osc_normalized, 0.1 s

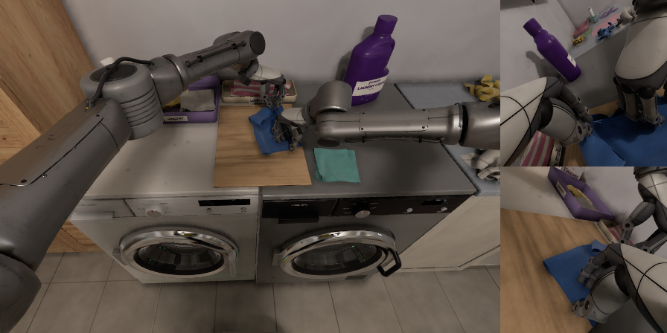R 691 -113 22, 1 1 -100, 79 61 1, 30, tips 15 27 134, 25 73 135, 6 74 135, -11 75 131. L 814 -77 78, 4 -11 -99, -36 93 -12, 0, tips 18 -45 133, 24 -59 136, 6 -60 135, -11 -54 131. Base. Head 0 49. Camera 134 -1 549, 66 0 -76, 0 -100 0

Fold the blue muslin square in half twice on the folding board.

[0.002, 0.002, 0.004, 0.000, 0.000, 0.000, 0.45, 0.000, 0.000, 0.000, -0.001, -0.008, -0.001, 0.000, 0.000, 0.000, 0.000, -0.013, 0.000, 0.000, 0.000, 0.000, 0.000, 0.000, 0.000, 1.00, 0.000, 0.000, 0.000, 0.000, 0.000, 0.000, 0.000, 0.000, 0.000, 0.000, 0.000, 0.000, 0.000, 0.000, 0.000, 0.000, 0.000]
